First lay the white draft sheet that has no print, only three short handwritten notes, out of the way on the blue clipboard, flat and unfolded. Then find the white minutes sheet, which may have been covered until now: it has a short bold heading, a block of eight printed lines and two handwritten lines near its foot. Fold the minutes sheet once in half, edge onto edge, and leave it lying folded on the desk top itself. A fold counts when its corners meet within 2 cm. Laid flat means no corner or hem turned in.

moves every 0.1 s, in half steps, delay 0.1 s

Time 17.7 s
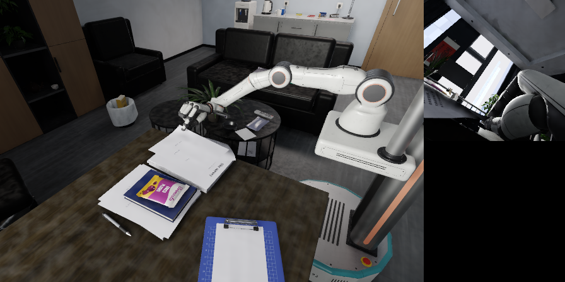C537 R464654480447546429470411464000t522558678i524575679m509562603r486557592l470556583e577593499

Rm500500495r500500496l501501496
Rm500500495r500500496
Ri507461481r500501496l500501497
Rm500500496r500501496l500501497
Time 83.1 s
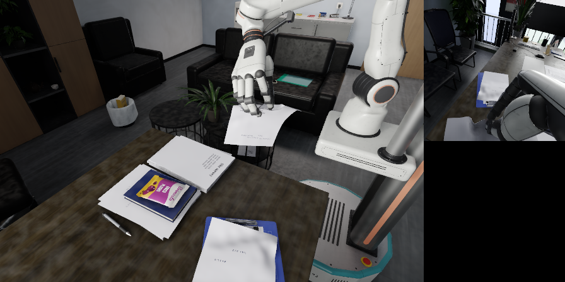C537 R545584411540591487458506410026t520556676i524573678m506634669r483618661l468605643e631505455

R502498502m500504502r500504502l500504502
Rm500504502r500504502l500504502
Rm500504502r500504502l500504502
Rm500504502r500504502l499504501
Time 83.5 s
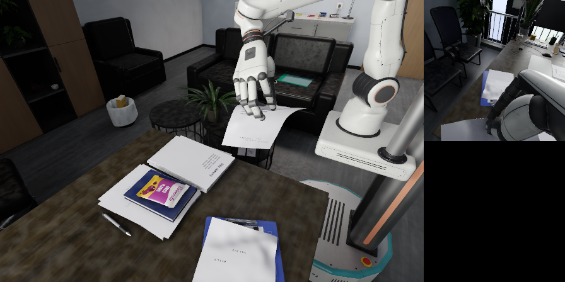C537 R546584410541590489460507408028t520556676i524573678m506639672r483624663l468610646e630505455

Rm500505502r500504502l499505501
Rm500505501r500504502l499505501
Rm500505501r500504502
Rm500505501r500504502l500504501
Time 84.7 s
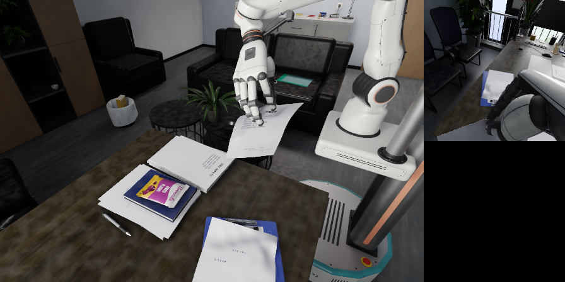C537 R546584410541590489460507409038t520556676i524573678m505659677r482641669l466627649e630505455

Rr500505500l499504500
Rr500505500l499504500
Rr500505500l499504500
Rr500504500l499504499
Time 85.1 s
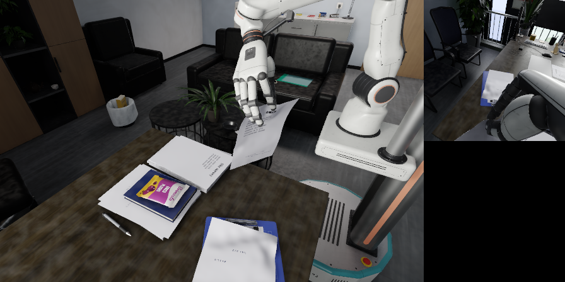C537 R546584410541590489460507409040t520556676i524573678m506662676r482648670l465632649e630505455

Rr499504500l499505499
Rr499504500l499505499
Rr500504500
Rr500504500l499504499
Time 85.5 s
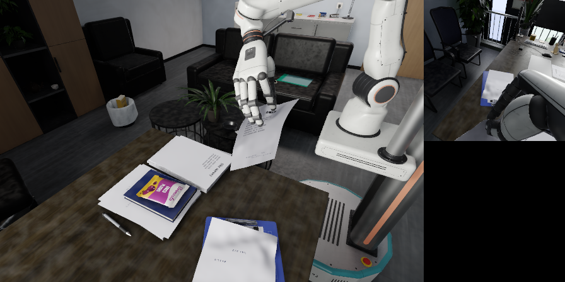C537 R546584410541590489460507409040t520556676i524573678m506662676r481653670l463638648e630505455

Rr500504500l499504499
Rr500504500l499504499
Rl499504498
Rl499505498
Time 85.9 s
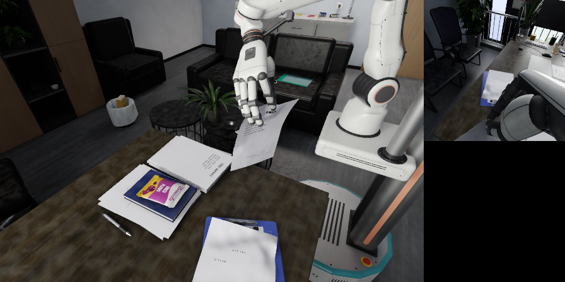C537 R546584410541590489460507409040t520556676i524573678m506662676r481660670l462644647e630505455

Rl499505498
Rl499504498
Rl499504498
hold
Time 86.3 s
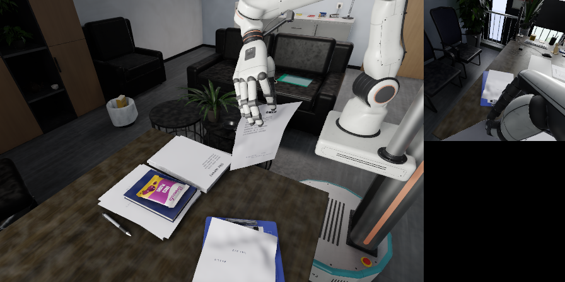C537 R546584410541590489460507409040t520556676i524573678m506662676r481660670l461649644e630505455

Rl499503498
hold
hold
hold
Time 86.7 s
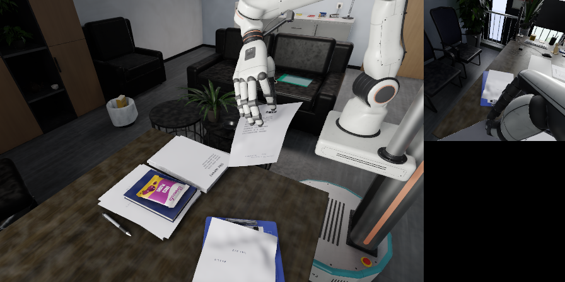C537 R546584410541590489460507409040t520556676i524573678m506662676r481660670l460653642e630505455

hold
hold
hold
hold
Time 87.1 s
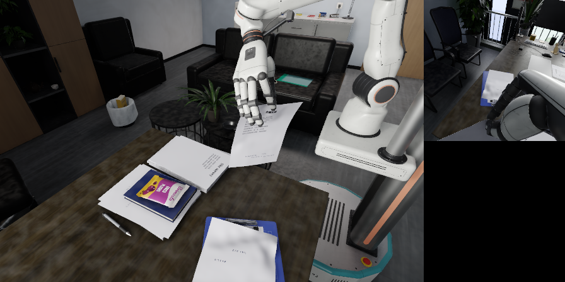C537 R546584410541590489460507409040t520556676i524573678m506662676r481660670l460653642e630505455

hold
R501504496504504501500
R502510489508510500500
R503512487512512498500
R503510487512512498500
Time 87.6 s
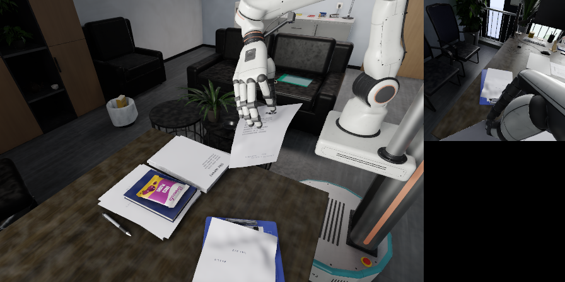C537 R546585409541591490457510410040t520556676i524573678m506662676r481660670l460653642e630505454

R501510487510510500500
R503510487510510500500
R503510485510512498500
R501510487510512498500
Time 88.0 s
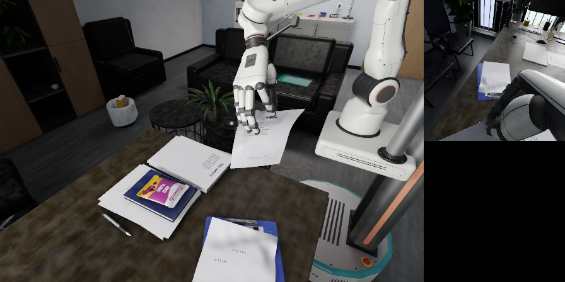C537 R546588406543590495450519415040t520556676i524573678m506662676r481660670l460653642e632504453

R501510487510510500500
R503510487510510500500
R503512487510512500500
R504512489510510498500
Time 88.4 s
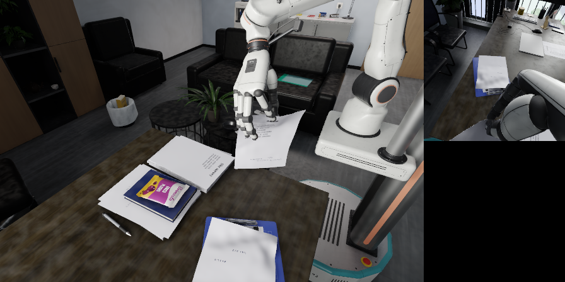C537 R546590404544590498445525421040t520556676i524573678m506662676r481660670l460653642e632504452

R503506493506506499500
R502500498
hold
hold
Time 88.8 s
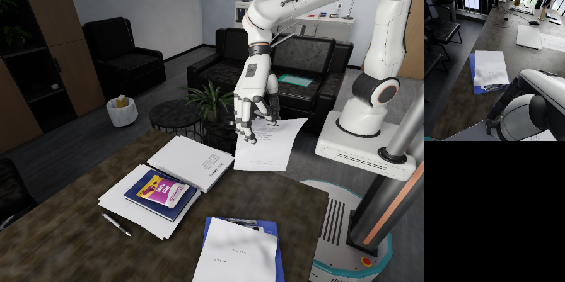C537 R546592401546589500440531426040t520556676i524573678m506662676r481660670l460653642e632504451

hold
hold
hold
R503500504
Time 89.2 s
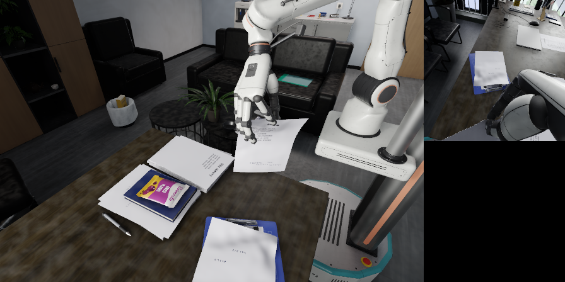C537 R546592401545589500440530426040t520556676i524573678m506662676r481660670l460653642e632504451

hold
hold
hold
hold
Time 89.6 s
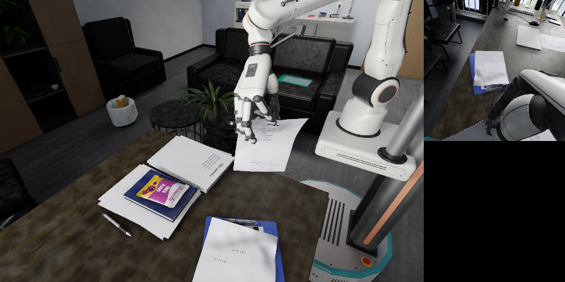C537 R546592402545589500440530426040t520556676i524573678m506662676r481660670l460653642e632504451

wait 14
R502498489492500502500
R502498479486500501500
R503498475484502499500
R503498473484502499500
R503498473482500502500
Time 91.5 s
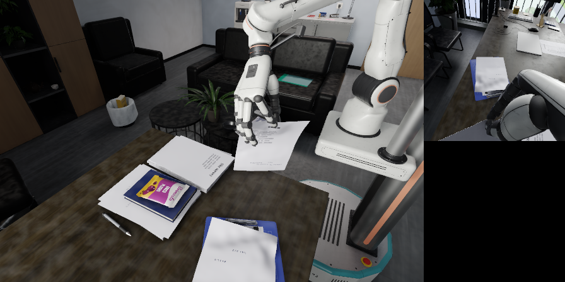C537 R546592398545589493440524424040t520556676i524573678m506662676r481660670l460653642e632504451

R503498475482500502500
R503500475482502500500
R503500475482502500500
R501504475484502499500
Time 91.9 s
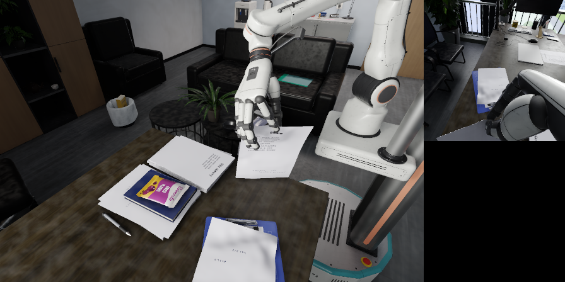C537 R546592391544588481440513421040t520556676i524573678m506662676r481660670l460653642e632504451

R501506473484502501500
R502512471484500501500
R504516469488500500500
R501522467492500500500
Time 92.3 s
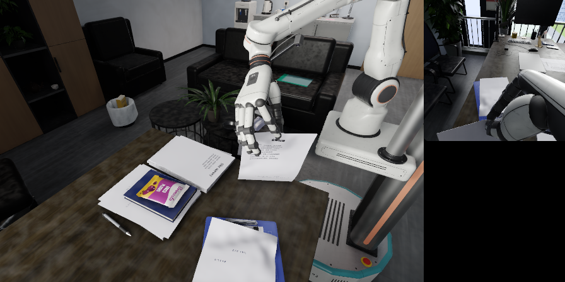C537 R546594384543585471440504420040t520556676i524573678m506662676r481660670l460653642e630505451

R501526467492500500500
R501528465
R503532465494500501500
R503534465494500501500
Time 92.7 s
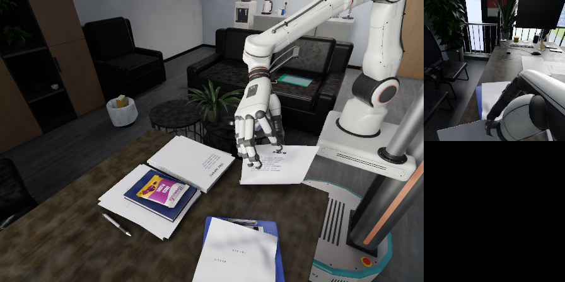C537 R546600376544584467440500420040t520556676i524573678m506662676r481660670l460653642e626506449

R502536469492500502500
R500536471490500502500
R501540473490498502500
R501542477488498502500
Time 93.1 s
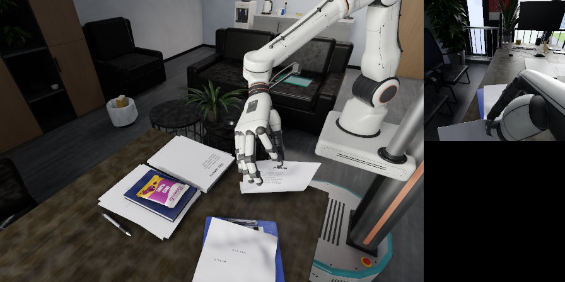C537 R546608368544582463441495419040t520555676i524572678m506662676r481660670l460653642e620509446

R500544480486498503500
R500546488484496501500
R500546498484496501500
R500544512480496502500
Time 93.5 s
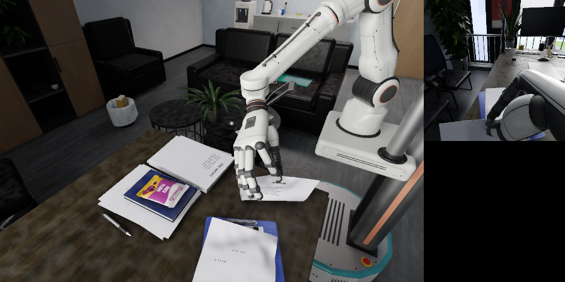C537 R546617363544579457444487418040t520555676i524572678m506662676r481660670l460653642e612513444

R501542524474496503500
R501540533472494504500
R500540539474494503500
R501538543478496503500
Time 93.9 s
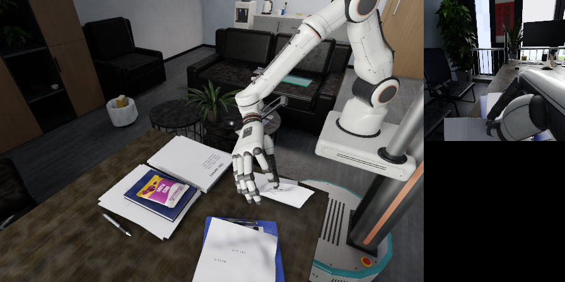C537 R545626367543572446448471419040t520555676i524572678m506662676r481660670l460653642e602519445

R502534547480496502500
R502530547482496502500
R502530547482498502500
R504530548482498502500
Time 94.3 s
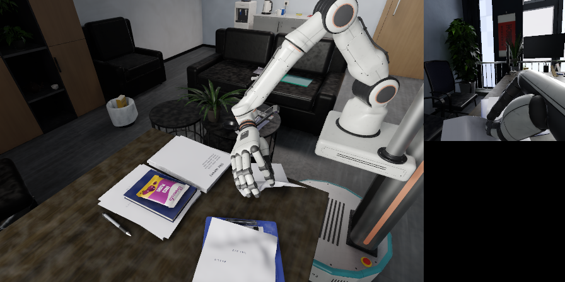C537 R545633376543565437452458423040t520555676i524572678m506662676r481660670l460653642e592527449

R503528546484496501500
R501514526
R502504510498498498500
hold
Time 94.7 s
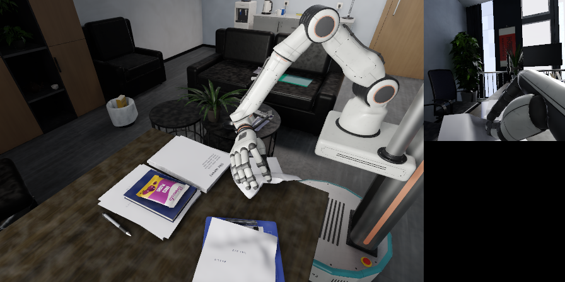C537 R545639384543558431453449428040t520555676i524572678m506662676r481660670l460653642e585535454

hold
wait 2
R502498500
R502496500
hold
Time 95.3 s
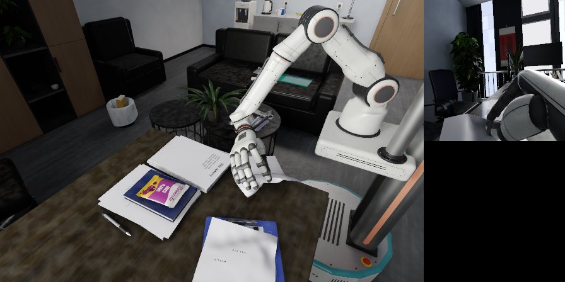C537 R545639384544558431453449428040t520555676i524572678m506662676r481660670l460653642e585535454

R502498500
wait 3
R505502485511498504500
R508506470522498508500
R510506461529498510500
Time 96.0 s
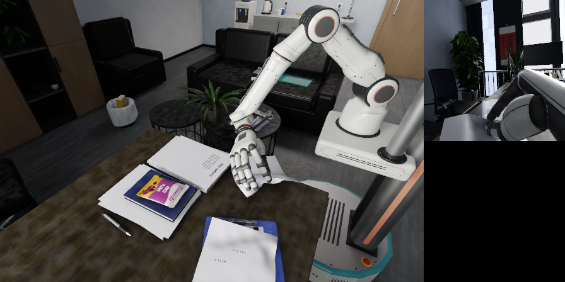C537 R545639383544560433454451426040t519555676i524572678m506662676r481660670l460653642e586534453

R509508465529498510500
R508508468529496510500
R508510468529496510500
R508512468525496513500
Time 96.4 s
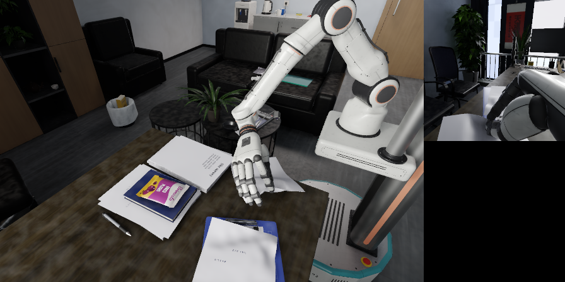C537 R547642376541575449458466416040t520555676i524572678m506662676r481660670l460653642e593527447

R508516472524494516500
R507518476524494517500
R505518476524494517500
R507520476524492517500
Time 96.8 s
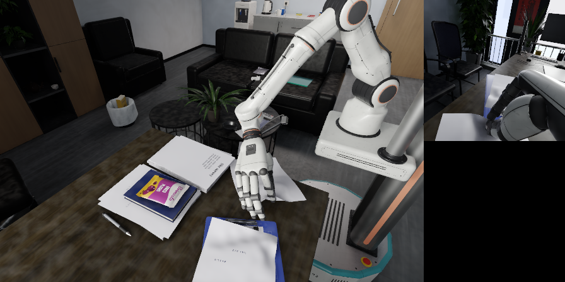C537 R548647370535587466465479409040t519556676i524573678m506662676r482660670l460653642e598523441

R508518478522492516500
R506510489512496510500
R502502498
R500498502500500502500
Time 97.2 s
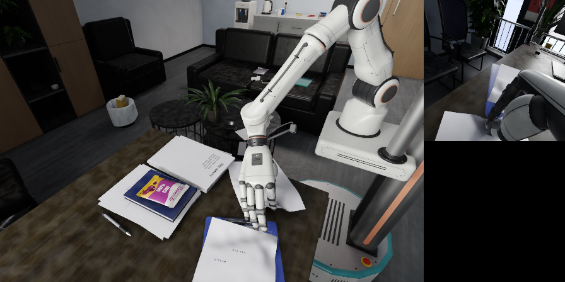C537 R548652367528594481471490405040t519556676i524573678m506662676r482660670l460653642e602521436

hold
hold
hold
hold
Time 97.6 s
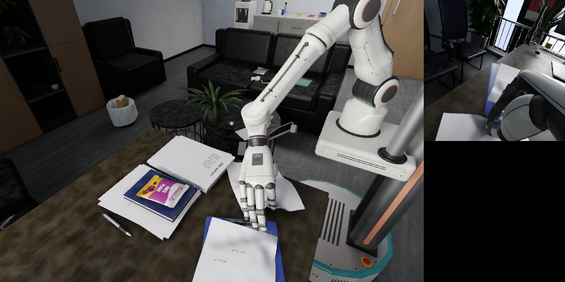C537 R548652367528594482471490405040t520556676i524573678m506662676r482660670l460653642e602521436

hold
hold
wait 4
R506500507502502502500
R511502512504504501500
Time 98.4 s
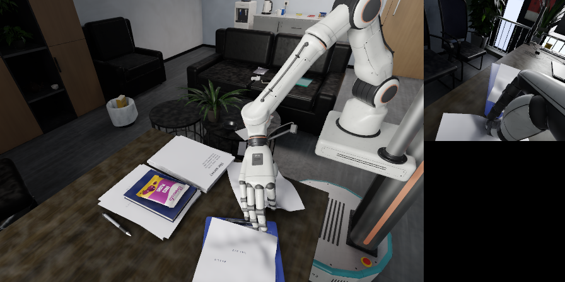C537 R548652367528594482471490405040t520556676i524573678m506662676r482660670l460653642e602521436

R513502516504506501500
R511504516504506501500
R511504516504504501500
R511504514504504501500
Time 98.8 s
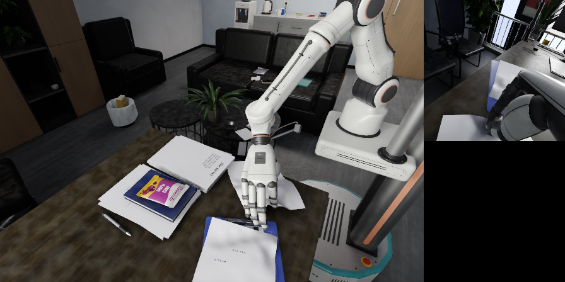C537 R550652369526595483468492406040t520556676i524573678m506662676r482660670l460653642e604519437

R513504516506504499500
R511504514506504499500
R506502509
hold
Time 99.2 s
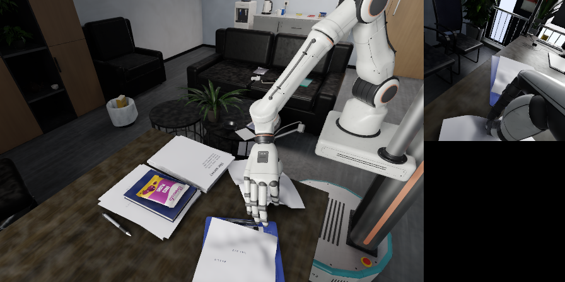C537 R552654373526596486464496407040t520556676i524573678m506662676r482660670l460653642e606518438

hold
hold
hold
R502490502t502492501i499506499m500429486r501432494l506449511
R502482502t502485501i497522499m503400437r504397450l511409487
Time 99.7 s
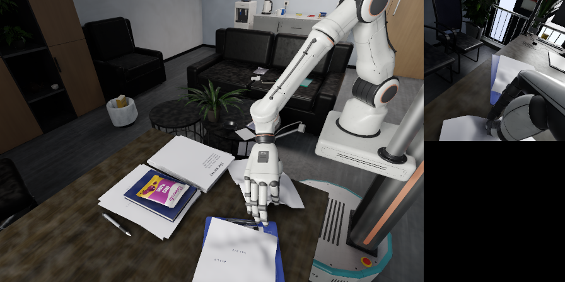C537 R552654373526596486464497407038t520556676i524573678m505659677r482658671l460652643e606517438

R502468502t503477500i497529496m504419434r504413426l509412444
R502454502i497525499r502467439l501457437
R500448508t500494500i499506501r501496475l503494460
R498454519498498500500t499502500i500495502m500499497r501500491l502501490
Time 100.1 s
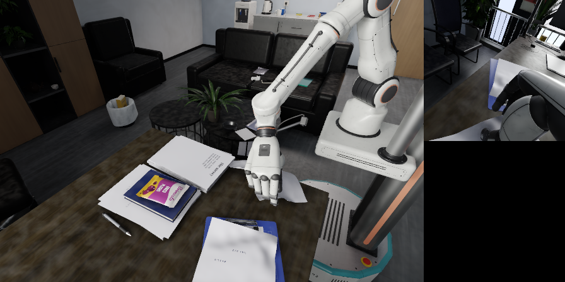C537 R553646373526596486464496407025t522535676i521602676m509562613r485556601l468555592e611515440

R491464537487494505500i501492501m500499497r501500497l501500497
R489474555476488511500t499503500m500499497r500500497l501500498
R486486572470484512500m500499497r500501498
R484494579468482513500m500500497
